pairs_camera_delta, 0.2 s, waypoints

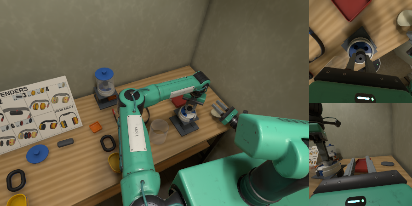R 361 5 1151, -66 -70 25, 71 -49 50, 33. L 196 27 1088, -10 63 77, 94 32 -13, 29. Base. Camera 995, 10 -63 -77

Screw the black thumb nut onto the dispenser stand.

R: position x=+0 y=+0 z=+0 rotation rx=+0.0 ry=+0.1 rz=-0.1 | L: position x=-1 y=+2 z=+2 rotation rx=-2.4 ry=+14.2 rz=+17.4 grip=-10 | base forward=+0 left=+0 turn_left=+0.0
